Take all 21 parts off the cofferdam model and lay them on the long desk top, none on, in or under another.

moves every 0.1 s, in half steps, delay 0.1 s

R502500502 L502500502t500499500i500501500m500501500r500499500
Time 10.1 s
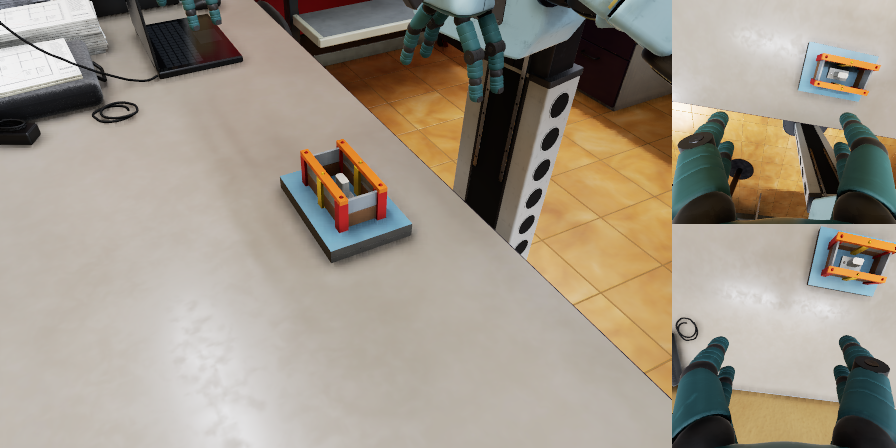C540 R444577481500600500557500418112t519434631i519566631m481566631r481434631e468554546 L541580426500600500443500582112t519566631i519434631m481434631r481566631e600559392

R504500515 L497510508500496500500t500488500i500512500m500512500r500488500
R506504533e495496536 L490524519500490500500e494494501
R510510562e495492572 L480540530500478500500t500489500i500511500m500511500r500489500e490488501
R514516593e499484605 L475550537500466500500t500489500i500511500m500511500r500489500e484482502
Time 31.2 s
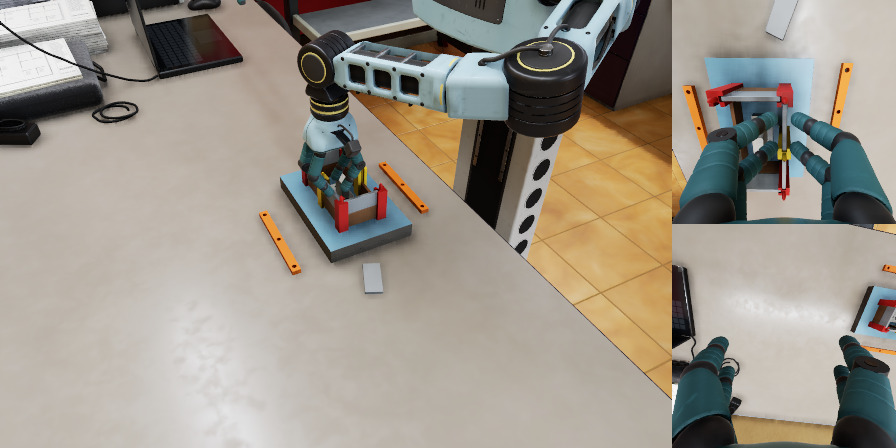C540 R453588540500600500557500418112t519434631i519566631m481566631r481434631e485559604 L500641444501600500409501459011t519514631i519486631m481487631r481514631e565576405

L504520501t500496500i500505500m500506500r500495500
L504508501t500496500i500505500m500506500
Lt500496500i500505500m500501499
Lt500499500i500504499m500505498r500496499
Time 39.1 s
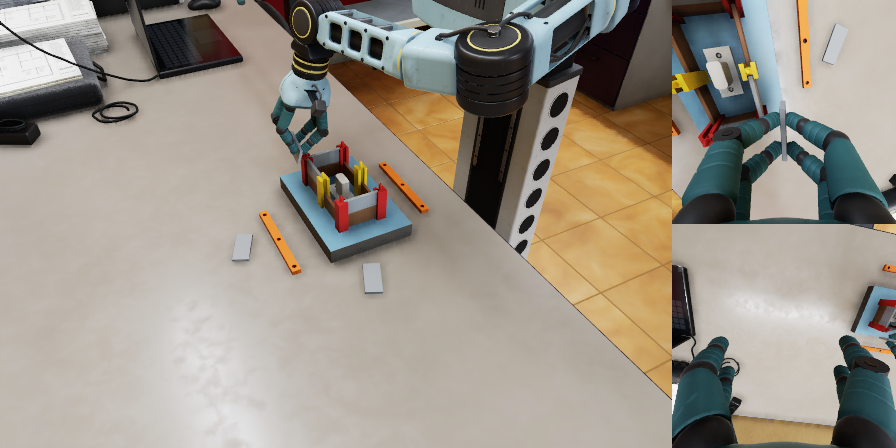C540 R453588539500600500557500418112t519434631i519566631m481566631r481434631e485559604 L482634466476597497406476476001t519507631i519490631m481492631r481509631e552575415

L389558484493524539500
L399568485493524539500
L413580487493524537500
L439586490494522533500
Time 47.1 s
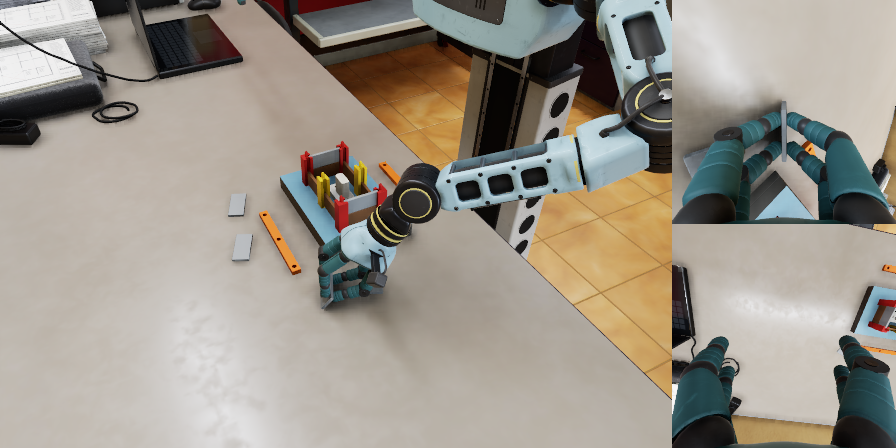C540 R454588539500600500557500418112t519434631i519566631m481566631r481434631e485559604 L499660404443582500418443501002t519509631i519491631m481491631r481510631e600584395

L522484501t500508500i500493500m500492500r500507500
L528474500500502500500t500508500m500492500r500507500
L524456503498508498500t500505500m500495500r500504500
L513444506495516493500
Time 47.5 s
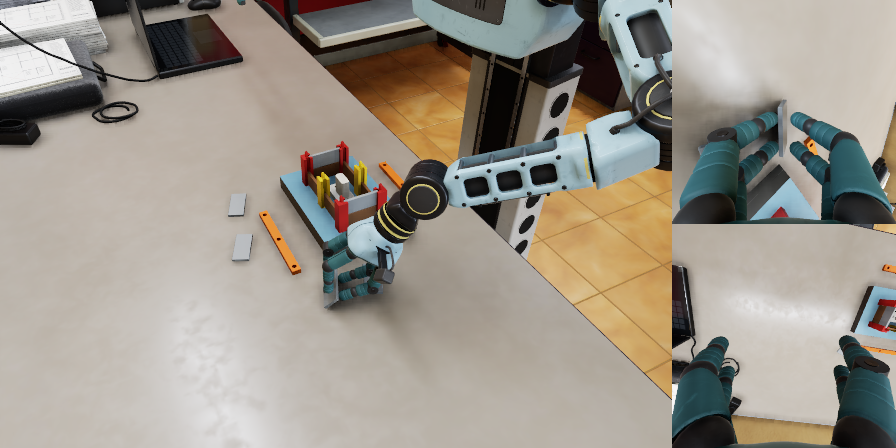C540 R453588539500600500557500418112t519434631i519566631m481566631r481434631e485559604 L502658404443582500418443501015t519516631i519485631m481485631r481516631e604583395

L506442513492526487500
L505446521490534483500
L506452529488538480500
L508456533488540480500
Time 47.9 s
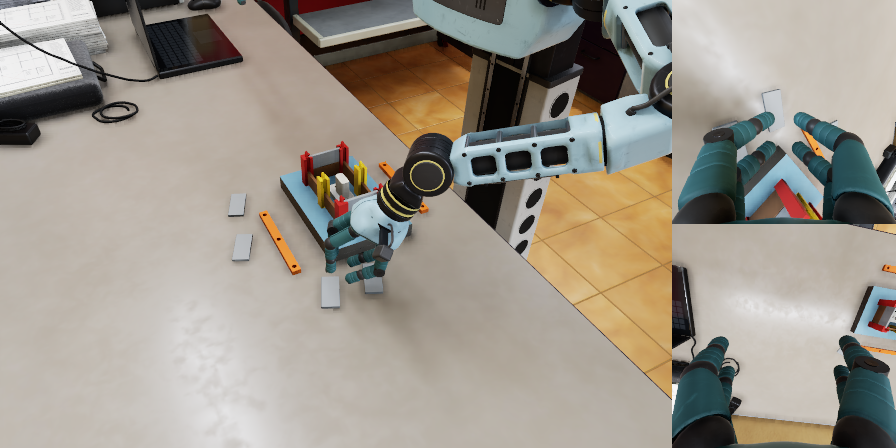C540 R454588539500600500557500418112t519434631i519566631m481566631r481434631e485559604 L504649406448586504415448514019t519518631i519482631m481483631r481517631e605578394

L509460537488540480500e470476496
L509462539488540480500
L511466542486540480500
L511470544486540480500
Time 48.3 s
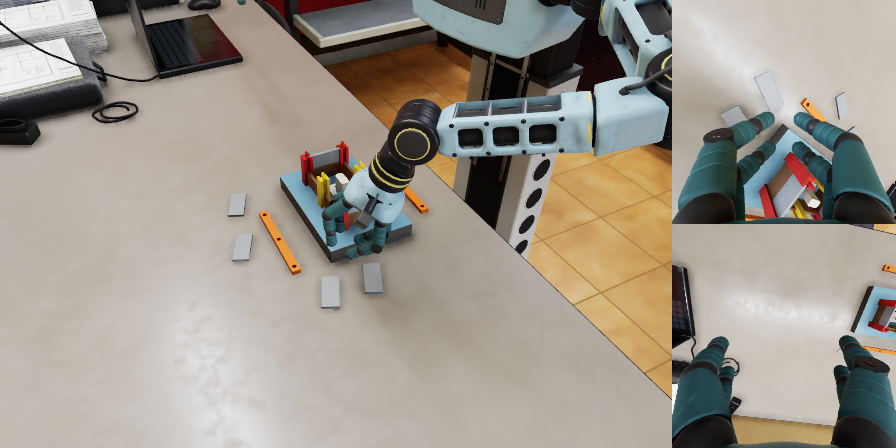C540 R454588539500600500557500418112t519434631i519566631m481566631r481434631e485559604 L506642412460591508416460538019t519518631i519482631m481483631r481517631e601574393

L510472546488540480500
L512476548488540480500
L512480550488540480500
L514484550486540480500
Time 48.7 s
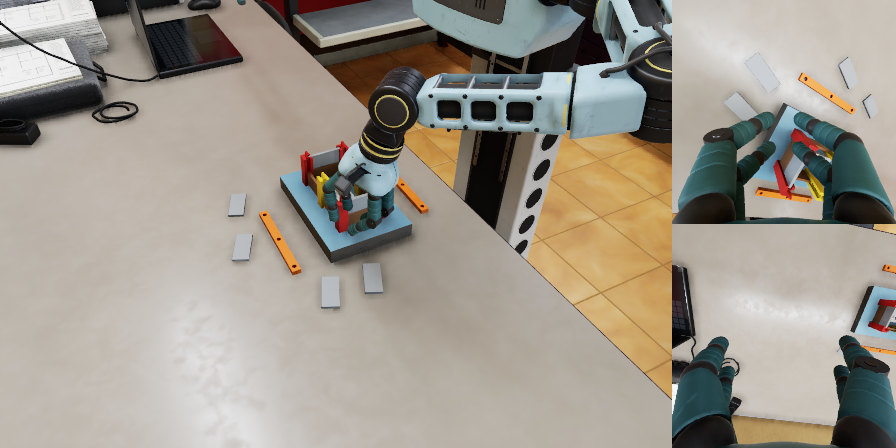C540 R454588539500600500557500418112t519434631i519566631m481566631r481434631e485559604 L508637420474596509425474560019t519518631i519482631m481483631r481517631e595571393

L512488552486538480500
L513492552486538480500
L513496554488540480500
L513500552488538480500
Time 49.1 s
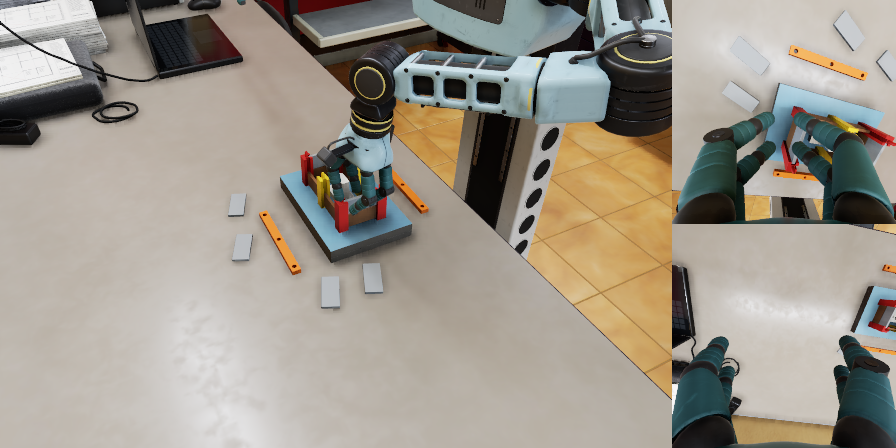C540 R454588539500600500557500418112t519434631i519566631m481566631r481434631e485559604 L510635429487599505439488578019t519518631i519482631m481483631r481517631e586570394

L514504550490532483500
L513506544492524487500
L508504529495516491500
hold
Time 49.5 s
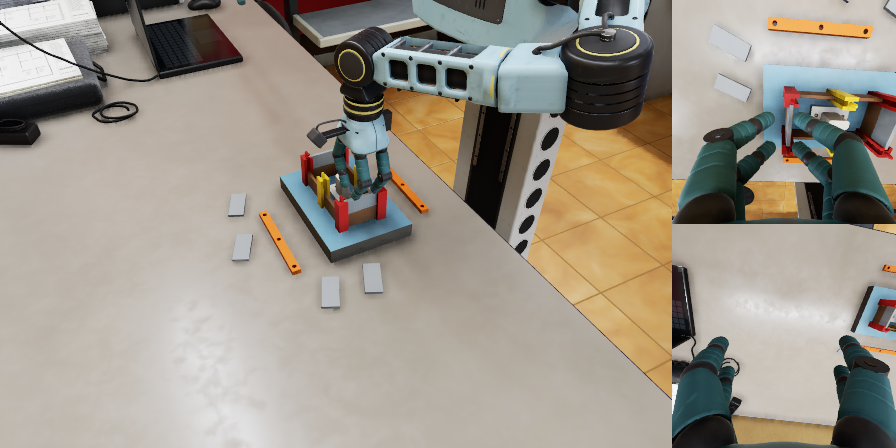C540 R453588539500600500557500418112t519434631i519566631m481566631r481434631e485559604 L512635438499600500455499589019t519518631i519482631m481483631r481517631e577570397

L504500502
hold
hold
hold
L502524498502500502500t500495500i500506500m500506500r500496500
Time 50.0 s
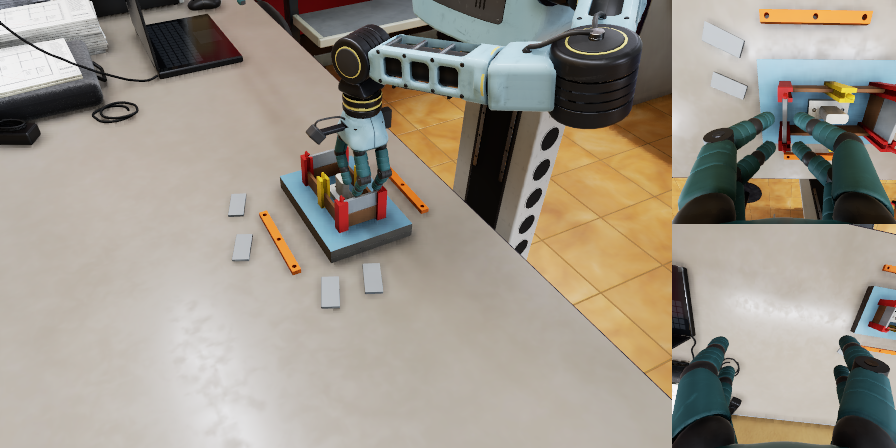C540 R453588539500600500557500418112t519434631i519566631m481566631r481434631e485559604 L513636440501600500458501591019t519518631i519482631m481483631r481517631e575570398

L502546498
L502552498i500506500r500496500e493516505
L502538498t500495500i500506500m500506500r500495500
L502520500t500495500i500506500m500506500
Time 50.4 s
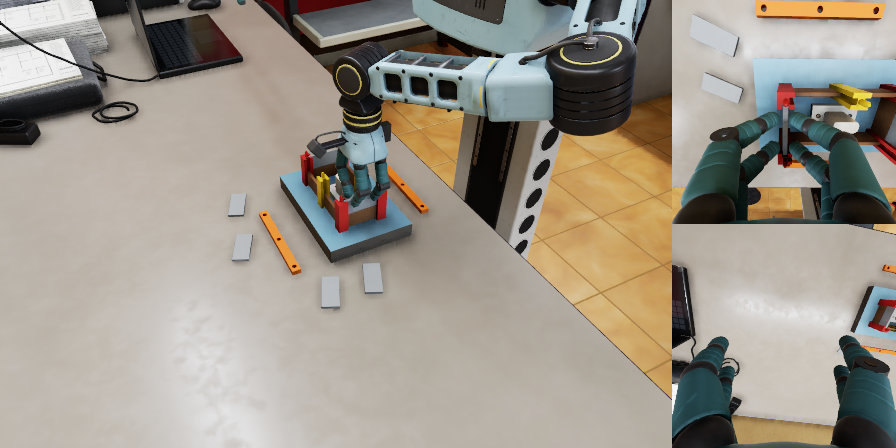C540 R453589539500600500557500418112t519434631i519566631m481566631r481434631e485559604 L513643440500600500458500591008t519513631i519488631m481488631r481513631e575572398

Lt500495500i500506500m500506500r500496500
Lt500501500i500501499m500501499r500498500
Lt500496498i500507497m500506497r500494498
Lt500492496i500513493m500512493r500488494
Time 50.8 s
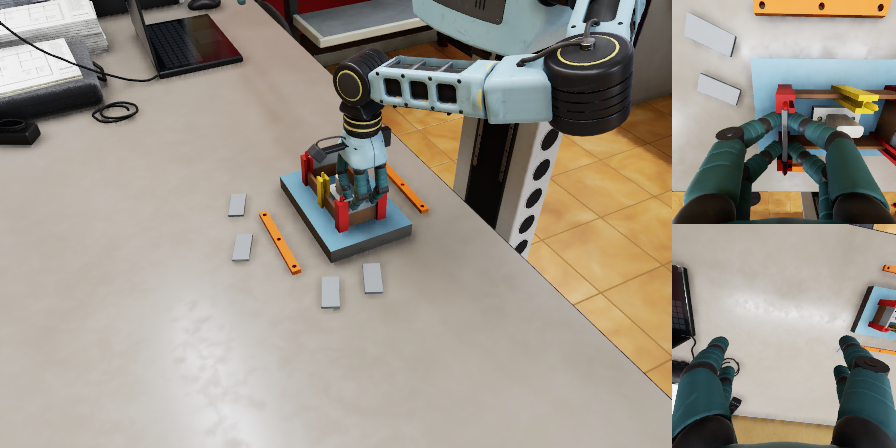C540 R454588540500600500557500418112t519434631i519566631m481566631r481434631e485559604 L513644440500600500459500591004t519511631i519491632m481491632r481511631e575572398

L502498498t500489495i500517492m500517492r500484492
L502482498m500516492
L502462500
L502434500
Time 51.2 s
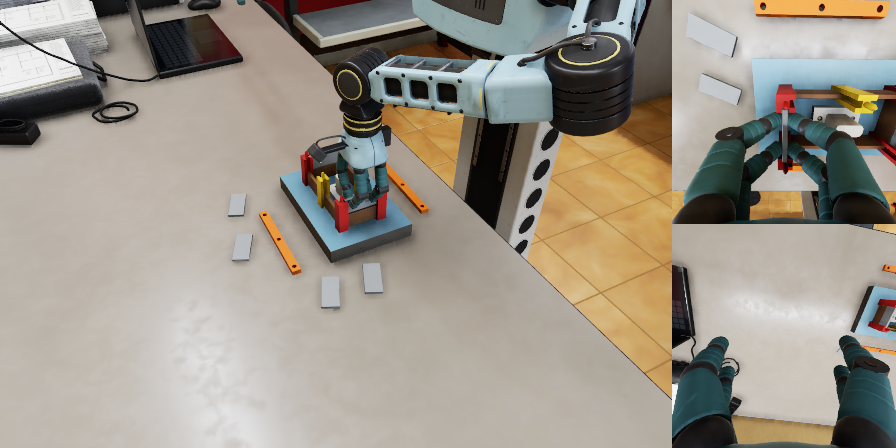C540 R453589539500600500557500418112t519434631i519566631m481566631r481434631e485559604 L513643439500600500458500591001t519509630i519492631m481493631r481510630e575572398

L504414499500498500500m500515493
L509418491501492504500
L520440484505482507500
L529476476508472513500
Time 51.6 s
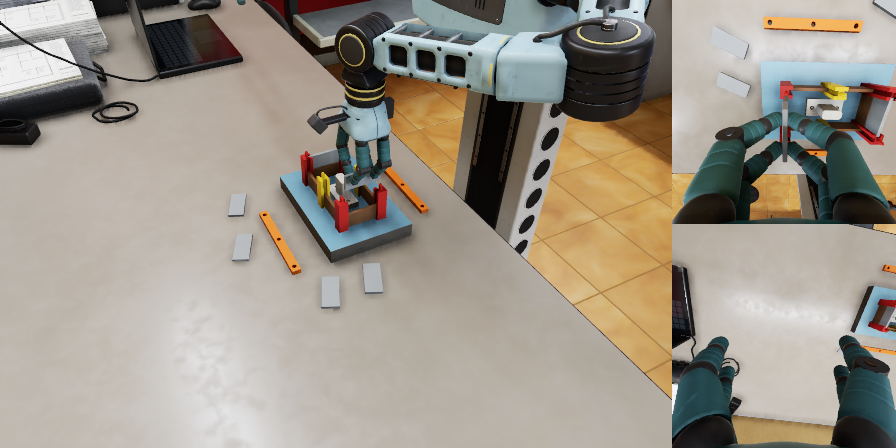C540 R453589540500600500557500418112t519434631i519566631m481566631r481434631e485559604 L513629439498600501456499590001t519509630i519492631m481493631r481510630e577567397

L534506468512464516500
L537526466514460518500
L537536466514458520500
L536538470514458520500
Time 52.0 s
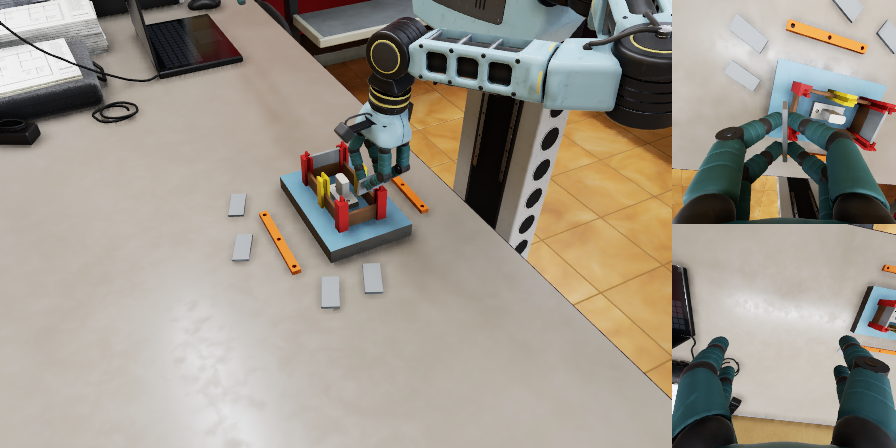C540 R454588539500600500557500418112t519434631i519566631m481566631r481434631e485559604 L518630434487599506439487578001t519509630i519492631m481493631r481510630e590568393

L536540470514460520500
L534540472514460520500
L534540472514460520500
L534540472514458520500
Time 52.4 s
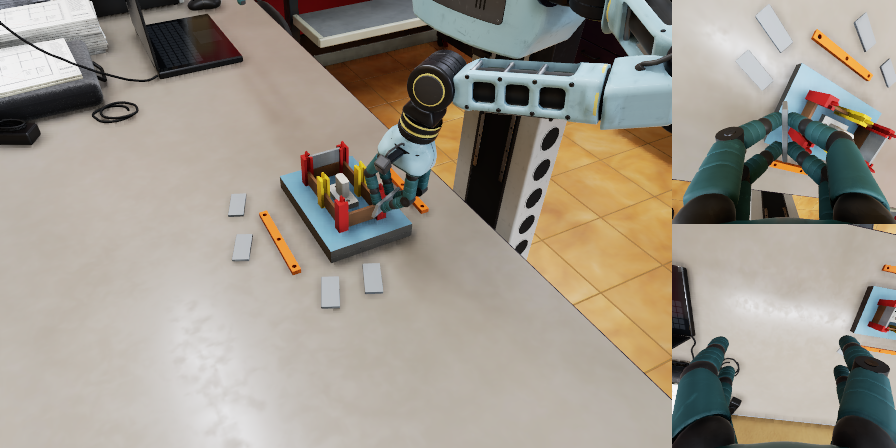C540 R454588539500600500557500418112t519434631i519566631m481566631r481434631e485559604 L524637429473596509424473559001t519509630i519492631m481493631r481510630e605571393

L534542474514458520500
L531542476513458522500
L531544476511460522500
L531544478512460520500
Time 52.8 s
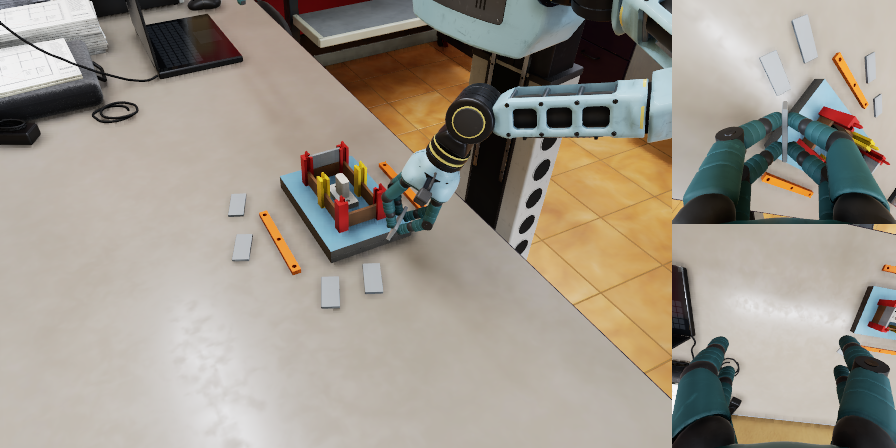C540 R454588539500600500557500418112t519434631i519566631m481566631r481434631e485559604 L529645424459591508416459535001t519509630i519492631m481493631r481510630e619572395

L529548479514458520500
L525550481514458520500
L520552484512462520500
L515550492508474515500
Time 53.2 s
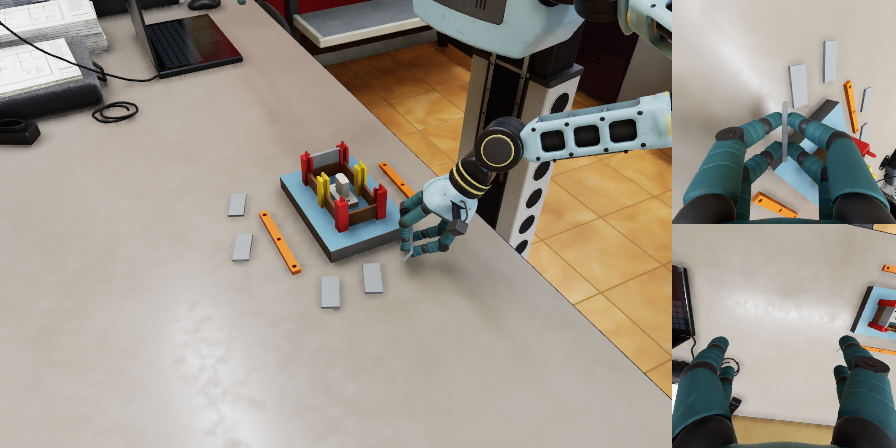C540 R454588539500600500557500418112t519434631i519566631m481566631r481434631e485559604 L533653420447585503416447510001t519509630i519492631m481493631r481510630e627573397

L510542497505486509500
L504526501
L502512500500498500500
hold
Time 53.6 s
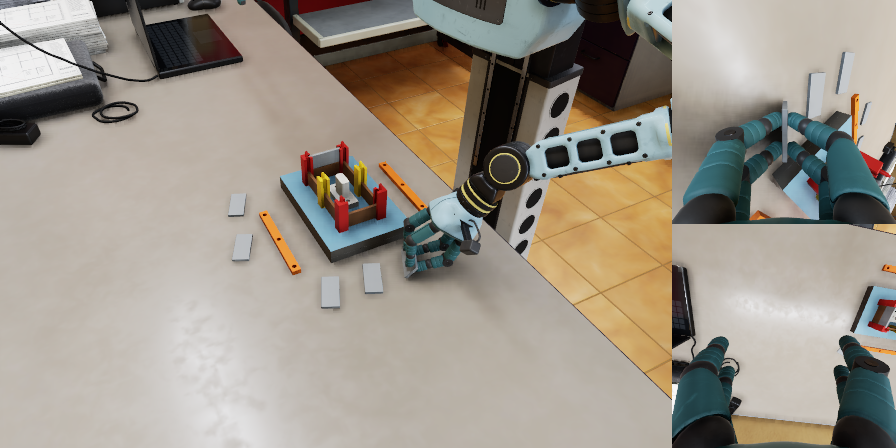C540 R454588539500600500557500418112t519434631i519566631m481566631r481434631e485559604 L534660419442582501418442501001t519509630i519492631m481493631r481510630e628575398

hold
hold
L502498500t500495498i500508497m500508497r500492497
L504498501t500501500i500501500m500501500r500501500
L510496501t500502500i500498500m500498500r500502500
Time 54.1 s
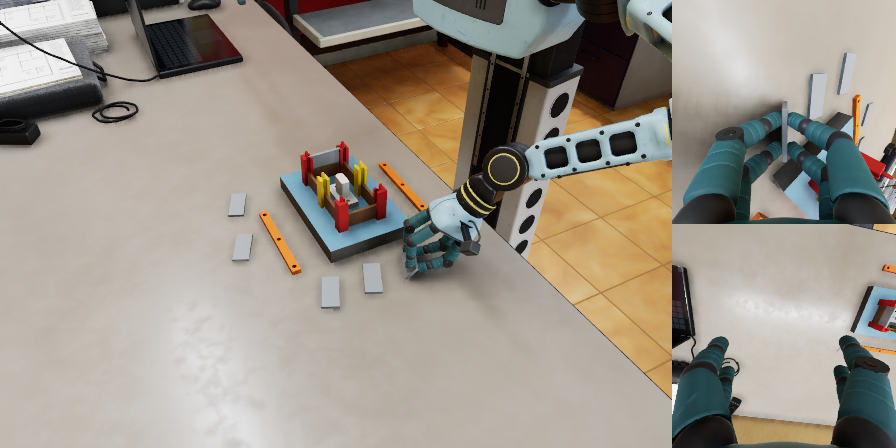C540 R454588539500600500557500418112t519434631i519566631m481566631r481434631e485559604 L534660419443582500418443501001t519509630i519492631m481492631r481510631e628575398

L514492500t500504500i500496500m500496500r500504500
L522484499t500506500i500491500m500491500r500506500
L526472499t500506500i500492499r500506500
L522444501498506498500t500504500r500503500
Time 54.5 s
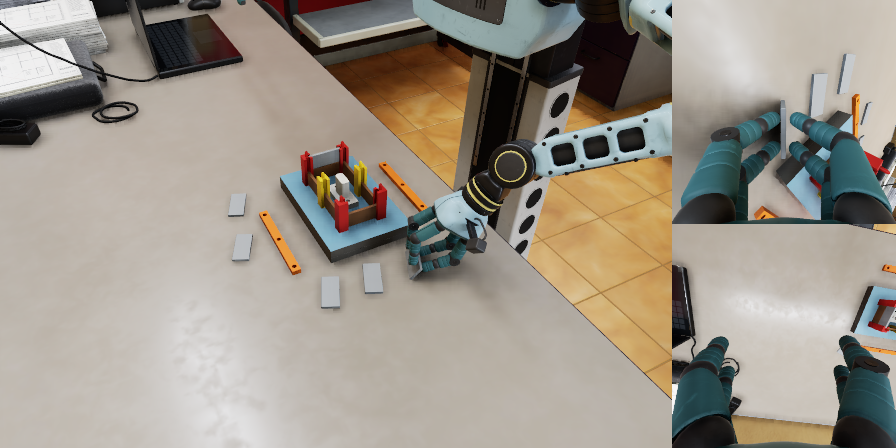C540 R454588539500600500557500418112t519434631i519566631m481566631r481434631e485559604 L537659419443582500418443501012t519515631i519486632m481487631r481515631e630574399

L510420503495514493500r500501500
L495404509491526489500i500499500
L485402520490534483500
L473412537488540480500
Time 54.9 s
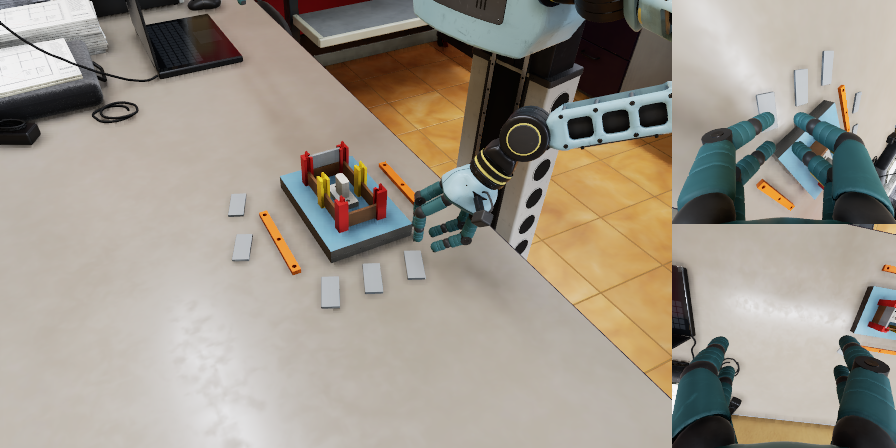C540 R454588539500600500557500418112t519434631i519566631m481566631r481434631e485559604 L538645420447584502416447511019t519518631i519482631m481483631r481517631e635568401

L461424553489544478500
L449446568487544478500e398518459
L442466577486544480500e366520463
L439484583486542480500e353518469
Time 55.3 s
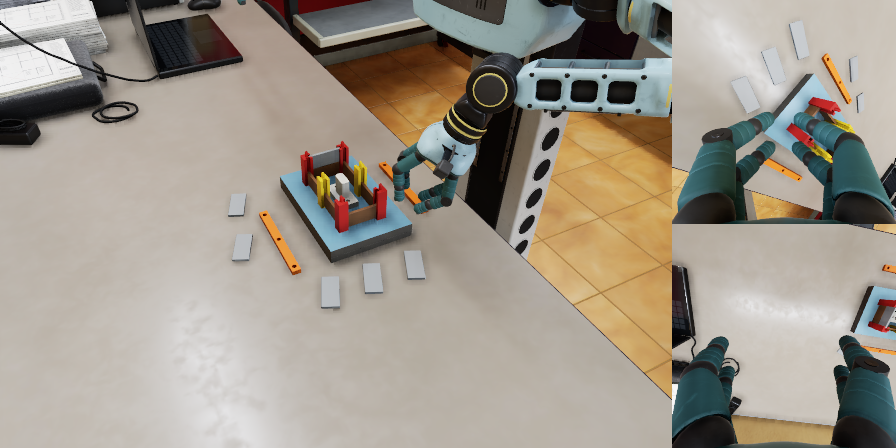C540 R454588539500600500557500418112t519434631i519566631m481566631r481434631e485559604 L531633429459591508416459536019t519518631i519482631m481482631r481517631e626569397

L437494585486542480500
L437498585486542480500
L437498585486542480500
L439500585486542480500
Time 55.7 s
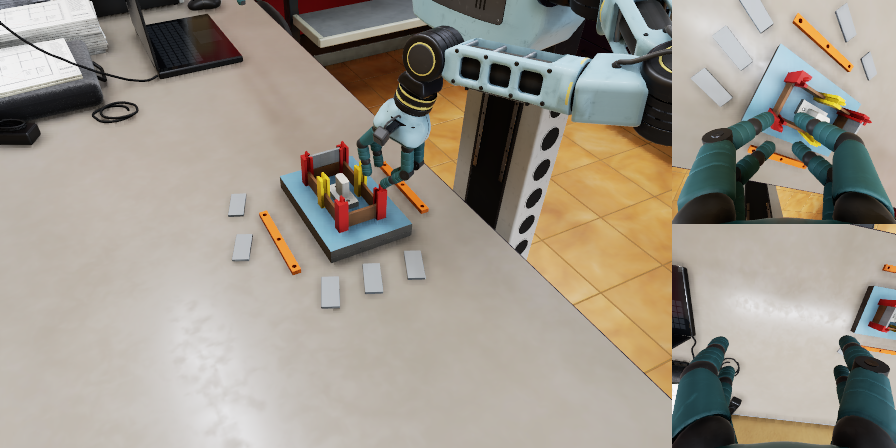C540 R453588539500600500557500418112t519434631i519566631m481566631r481434631e485559604 L520632443474596509424474559019t519518631i519482631m481482631r481517631e599573393

L437502585488540480500
L437506585488540482500
L439508585488542482500
L441510583488542482500
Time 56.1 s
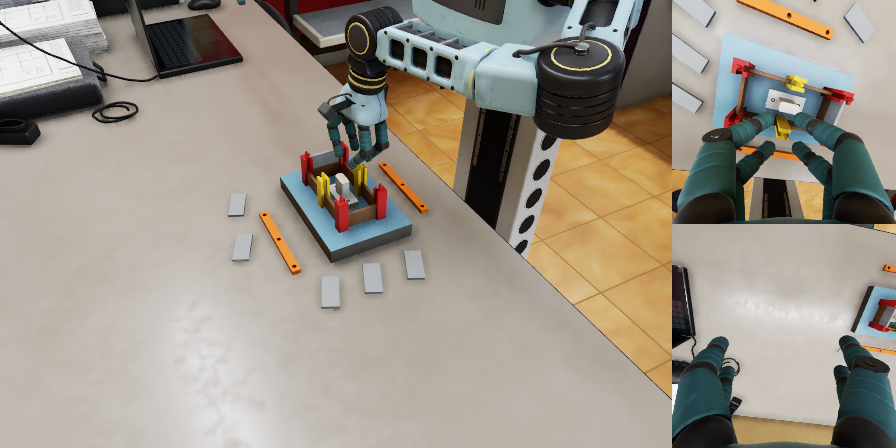C540 R453588539500600500557500418112t519434631i519566631m481566631r481434631e485559604 L509633458488599506439488578019t519518631i519482631m481482631r481517631e573574400

L443510579488538484500
L451510566491528489500
L463508552495518493500
L480504530
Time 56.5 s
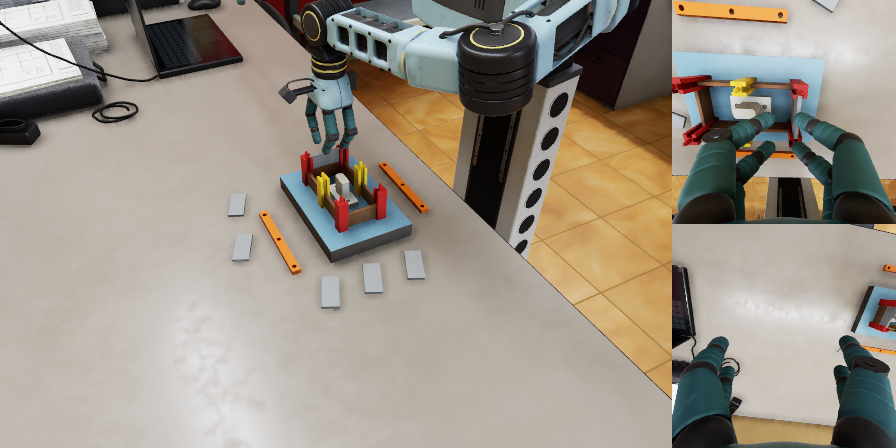C540 R453589540500600500557500418112t519434631i519566631m481566631r481434631e485559604 L499635471499600501456499590019t519518631i519482631m481482631r481517631e553574414

hold
L502500502500500502500
L502500498
hold
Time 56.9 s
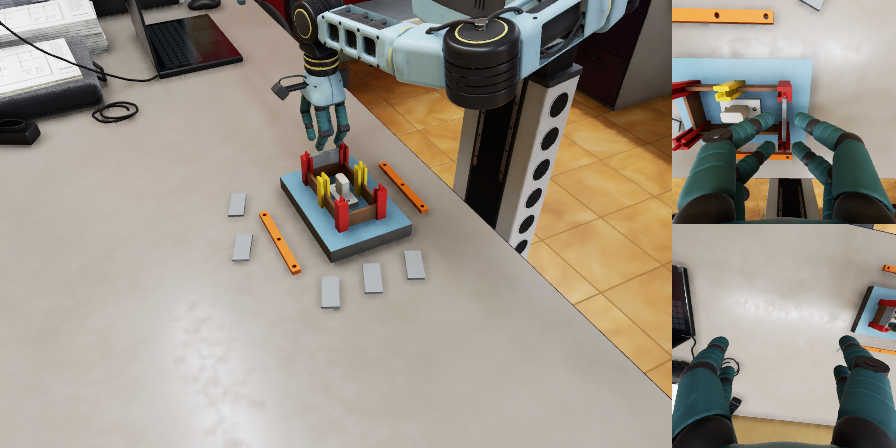C540 R454588539500600500557500418112t519434631i519566631m481566631r481434631e485559604 L497635474500600500458500591019t519518631i519482631m481482631r481517631e549574418

L502504498t500496500i500504500m500506499r500496500
L502524498
L502546496i500504500r500496500
L502550496t500496500i500504500m500505500r500495500
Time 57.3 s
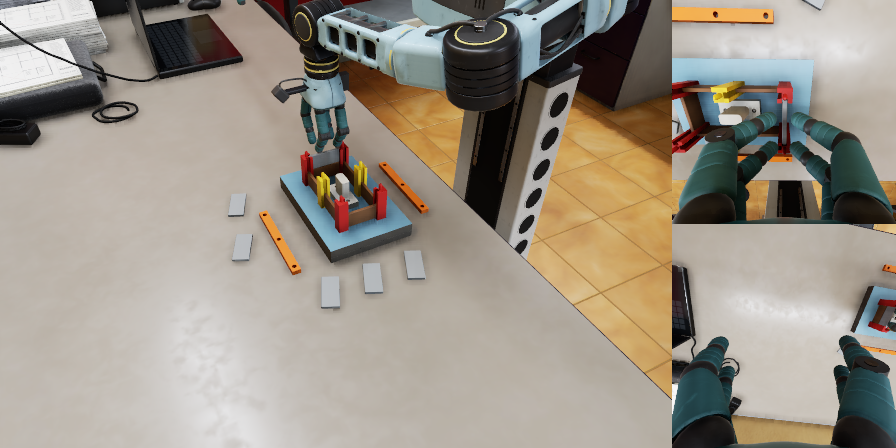C540 R453588540500600500557500418112t519434631i519566631m481566631r481434631e485559604 L497638474500600500458500591013t519514631i519485631m481487631r481514631e549575418

L502538498t500496500i500504500
L502520498t500496500i500504500m500504500r500496500
Lt500496500i500504500m500504500r500495500
Lt500496500i500504500m500499500r500501500
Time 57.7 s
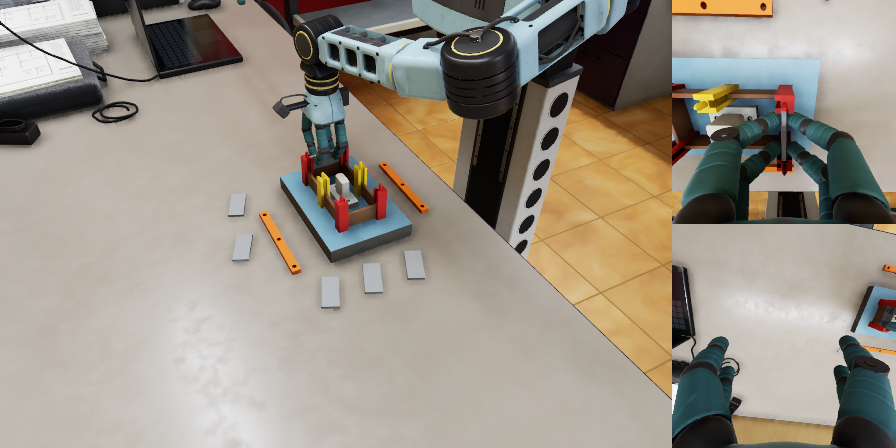C540 R453588539500600500557500418112t519434631i519566631m481566631r481434631e485559604 L497644474500600500458500591005t519510631i519489631m481490631r481510631e550578419

Lt500501500i500501500m500501500r500499500
Lt500497498i500506497m500508496r500493496
L502498500t500493496i500512494m500514493r500486493
L502484500t500490495i500515492m500517492r500483492
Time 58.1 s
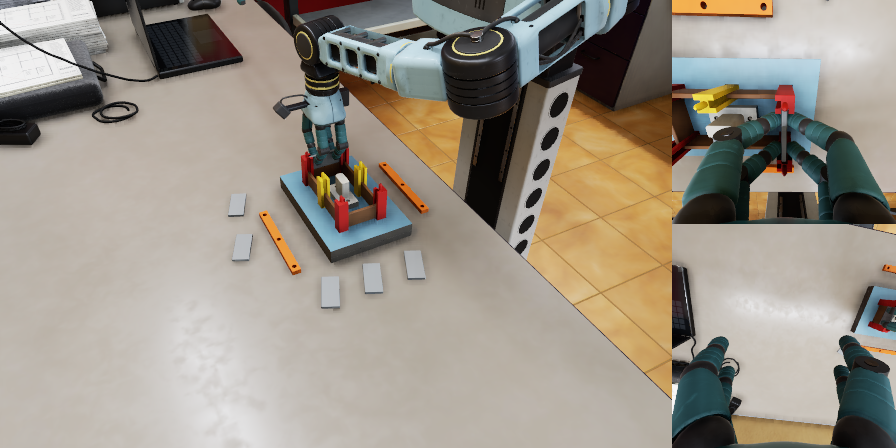C540 R453589539500600500557500418112t519434631i519566631m481566631r481434631e485559604 L497644473500600500458500591002t519510630i519491631m481491631r481510631e550578419

L502464500i500514493m500515493
L502432498
L502406498m500515493
L499400492500498502500
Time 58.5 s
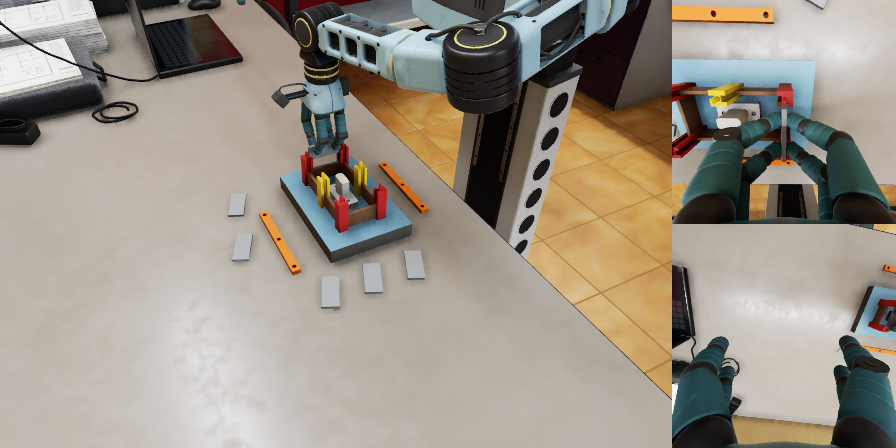C540 R453589539500600500557500418112t519434631i519566631m481566631r481434631e485559604 L497637473500600500458500591001t519509630i519492630m481492630r481509630e550576418

L494412481502494502500
L481448457505482507500
L470484434508472513500
L462514419512464518500
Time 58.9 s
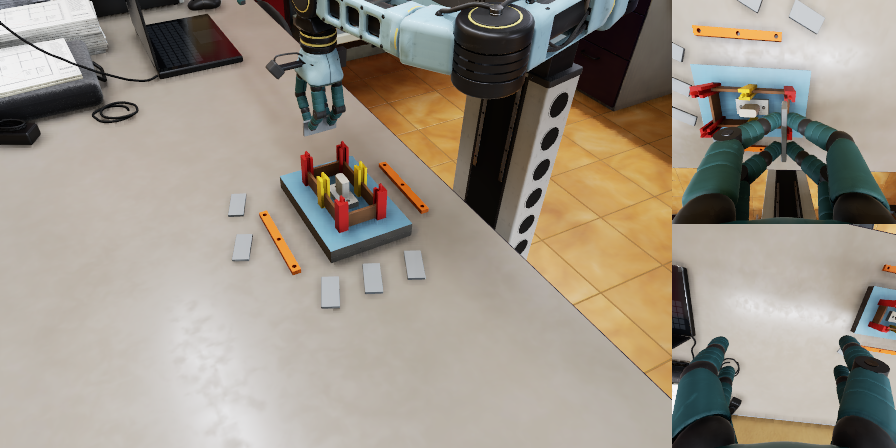C540 R453589540500600500557500418112t519434631i519566631m481566631r481434631e485559604 L494623469496600502453497588001t519509630i519492630m481492630r481509630e551569415

L463530415514460520500
L462536417514460520500
L462540417512460520500
L462540417511460522500
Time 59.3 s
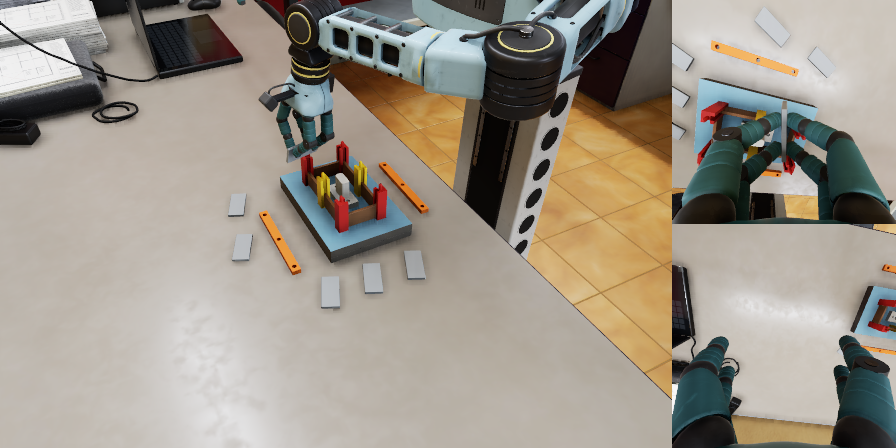C540 R453588539500600500557500418112t519434631i519566631m481566631r481434631e485559604 L487629454484598508434484574001t519509630i519492630m481492630r481509630e559573408

L462542417511460522500
L464542417513458522500
L462542417513458522500
L462542419511458522500e525524491
